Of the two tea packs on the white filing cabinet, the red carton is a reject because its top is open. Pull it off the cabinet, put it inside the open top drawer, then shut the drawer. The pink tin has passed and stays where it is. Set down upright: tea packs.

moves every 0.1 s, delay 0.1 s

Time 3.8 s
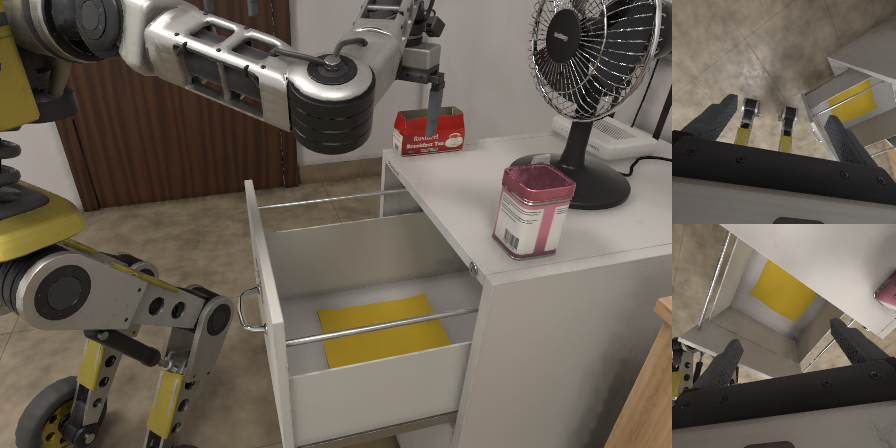C532 R525570436500600500586500449110e501539372 L445541524500600500586500449110e376504528

hold
R502501504500502500500
R504502510501504499500
R506502518501506498500
R508502523501508498500
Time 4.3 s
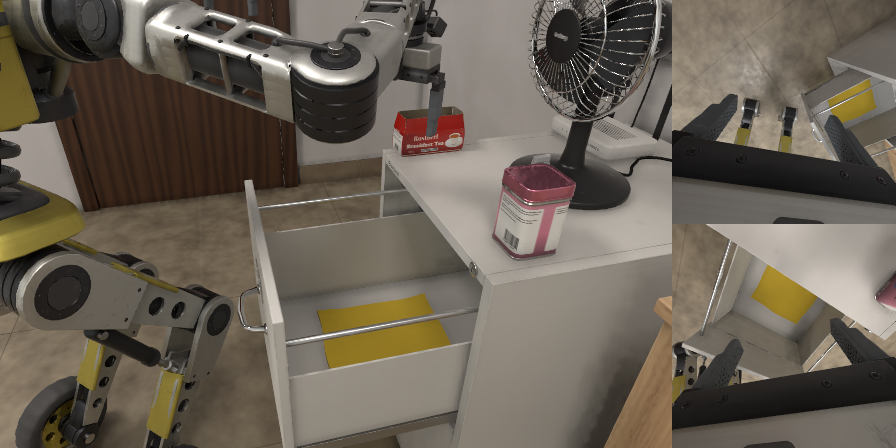C532 R526571439501600501584500446110e502536373 L445541524500600500586500449110e376504528

R511502527502511498500
R512502531503513498500
R512503535503514497500
R513504538503514497500
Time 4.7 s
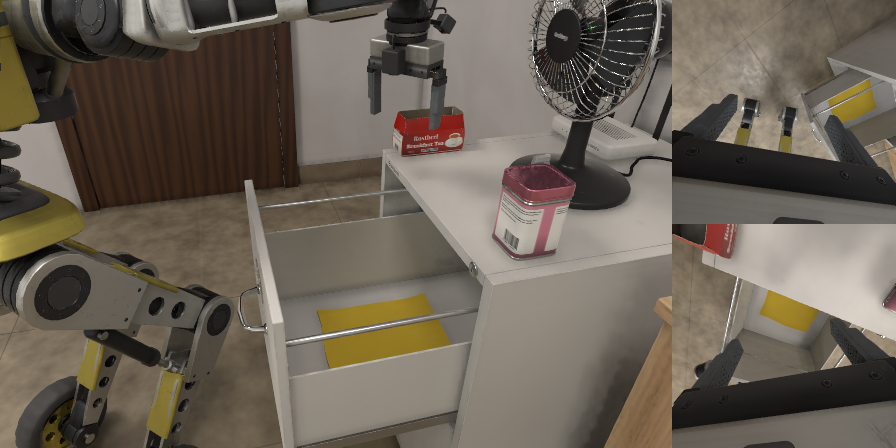C532 R531572451504600502574498433110e505509380 L445541524500600500586500449110e376504528

R514504540503515497500
R514504540503515496500
R513504540503515496500
R514504539503515497500
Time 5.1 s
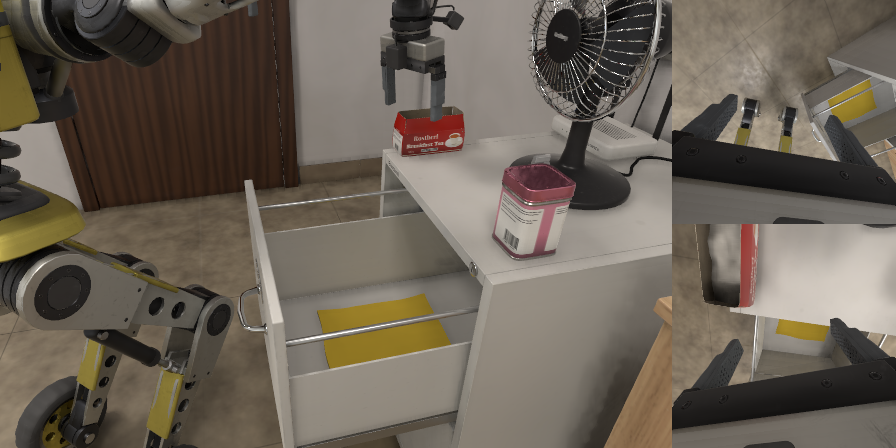C532 R536574468510599504557497418110e506497399 L445541524500600500586500449110e376504528

R514504538503514497500
R513504535503514497500
R513504532503513497500
R512503528503511497500
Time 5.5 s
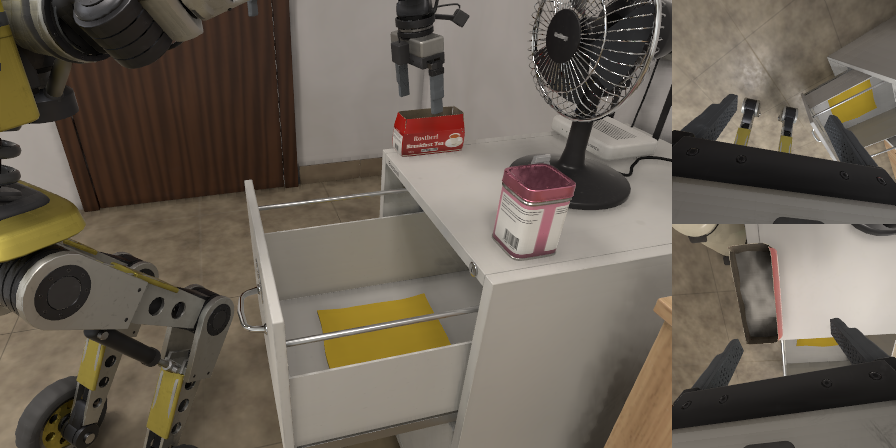C532 R542575483515599504538498407110e506496418 L445541524500600500586500449110e376504528

R510503523502509498500
R509502518502507498500
R506501511501504499500
R502500505
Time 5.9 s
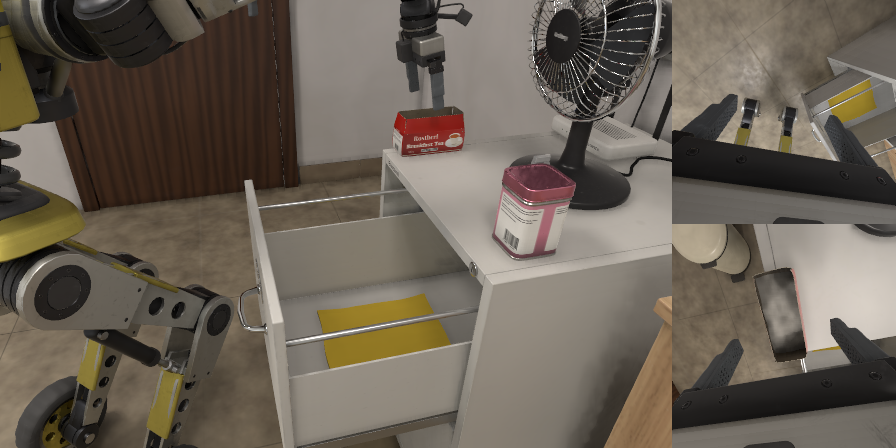C532 R546576493519598505526500403110e504499429 L445541524500600500586500449110e376504528

hold
hold
hold
R500503500 L500503500
R500510500e500509499 L500510500e500509500
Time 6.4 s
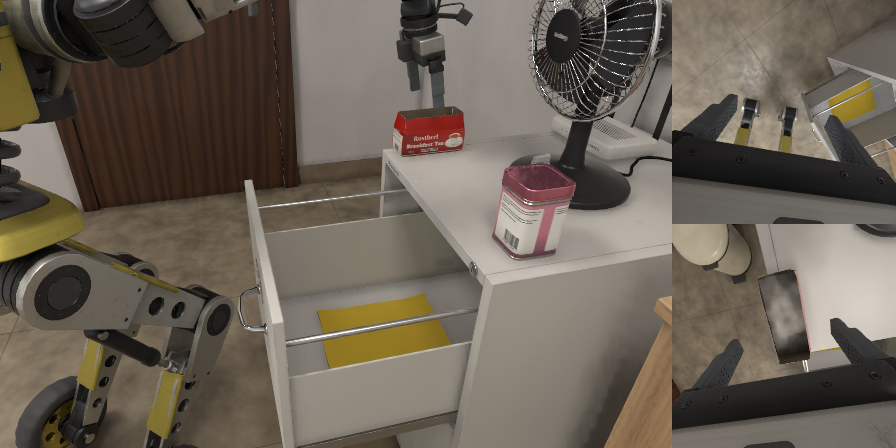C532 R547576493519598505525500403110e504499431 L445541524500600500586500449110e376504528

R500518500e500518499 L500518500e500518500
R500524499e500523499 L500524500e500523500
R500526500e500524500 L500525500e500524501
R500524500e500523500 L500524500e500523501
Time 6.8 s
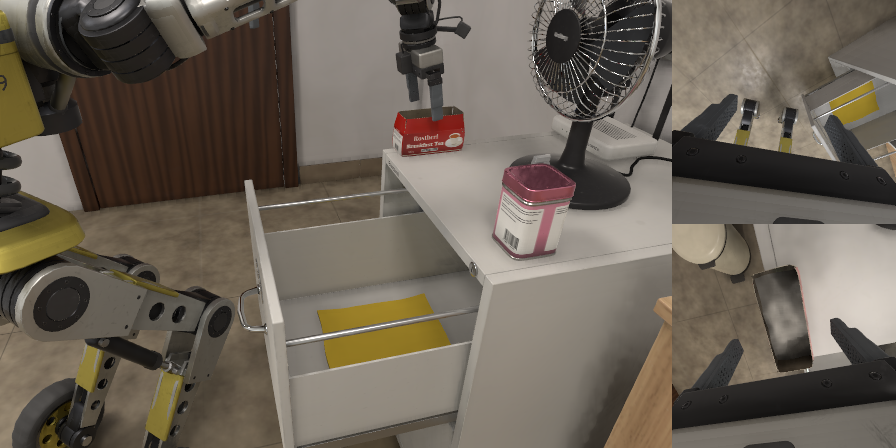C532 R547584493519598505525500403110e504506430 L445548524500600500586500449110e375511528

R501520500e500521500 L500520500e500521500
R500514500e499518499 L500514500e501517499
R500506500
hold
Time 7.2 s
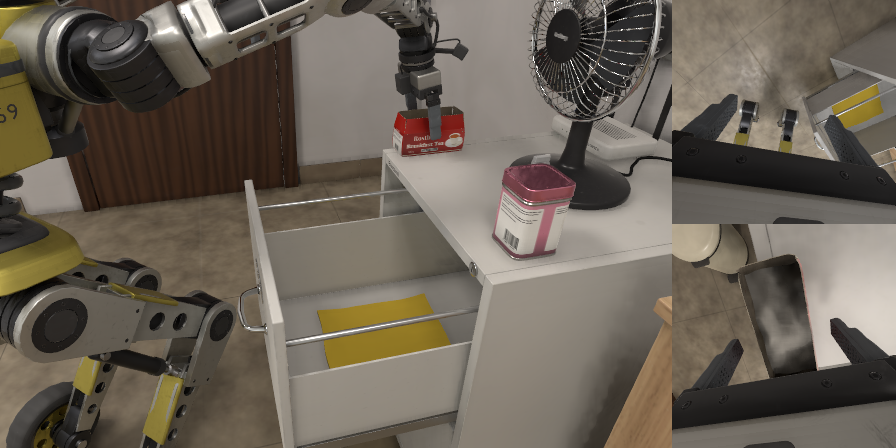C532 R547593493519598505525500403110e504515430 L445557524500600500586500449110e375520528

hold
hold
hold
R502505500500500500495
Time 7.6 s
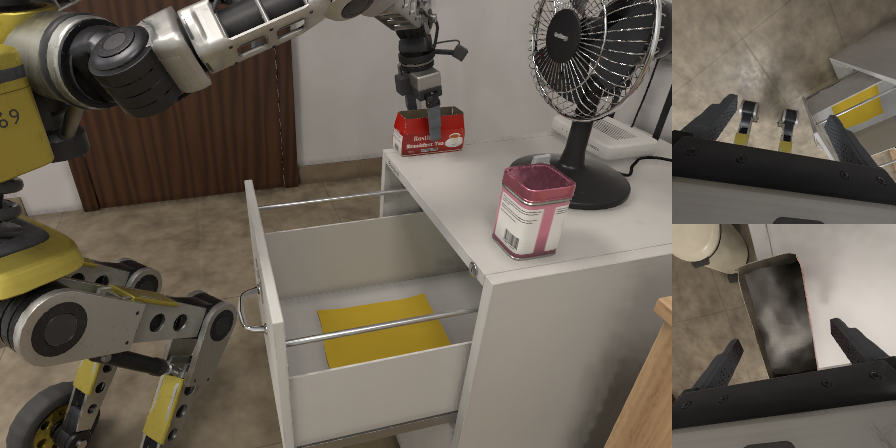C532 R547593493519598505525500403110e504515430 L445557524500600500586500449110e376521528

R504510501500500500488
R506514501
R507515500500500499495
R507515500
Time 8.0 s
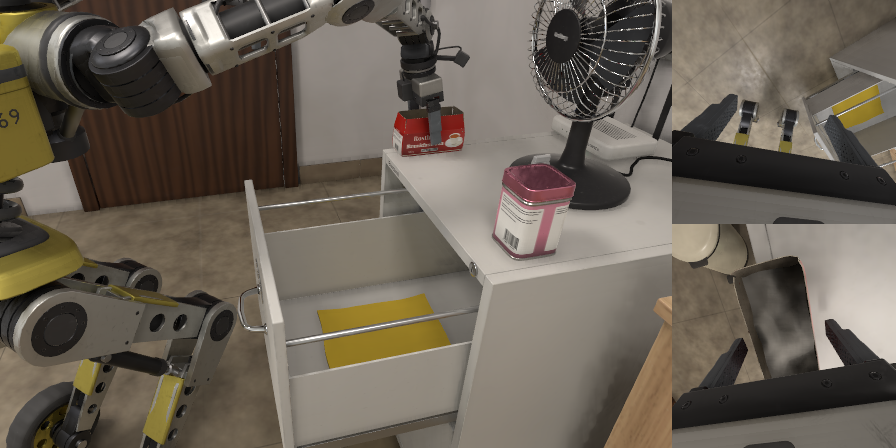C532 R548596493519598505525500403098e504518432 L445557524500600500586500449110e376521528

R507512500e499506507
R504506500e498501505
hold
hold
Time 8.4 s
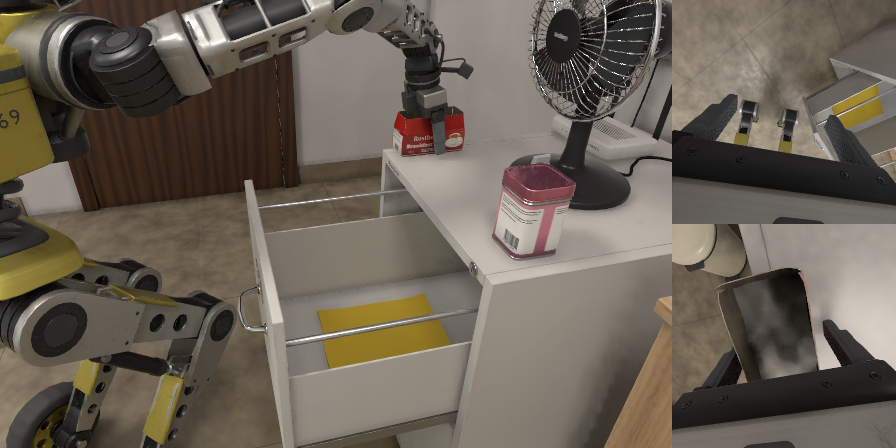C532 R551601493519598505525500403093e504521434 L445557524500600500586500449110e376521528

hold
R500500500500500500496
hold
R500500500500500500496
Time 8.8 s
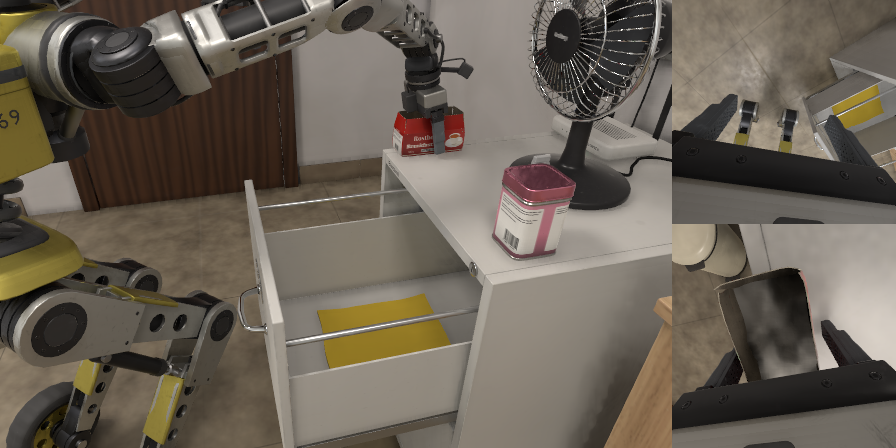C532 R551601493520598505525500403089e504520434 L445557524500600500586500449110e376521528

hold
R500500500500500500496
hold
R500501500500500500496
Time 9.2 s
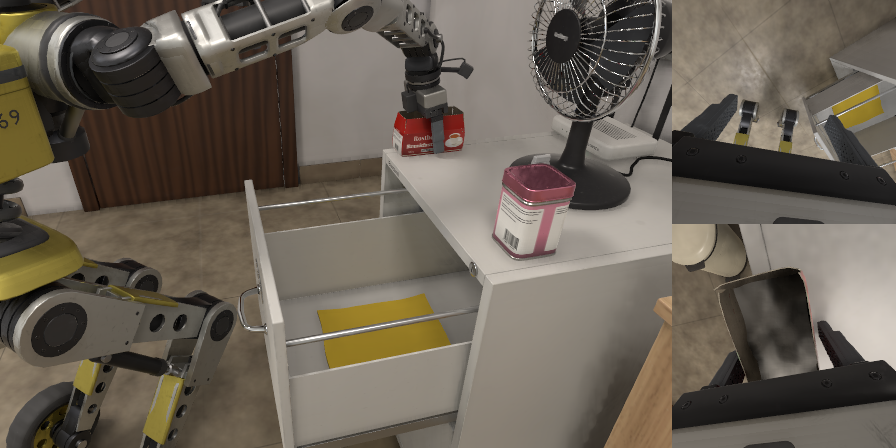C532 R551601493520598505525500403081e504520434 L445557524500600500586500449110e376521528

hold
R500500500500500500496
hold
R500500500500500500496
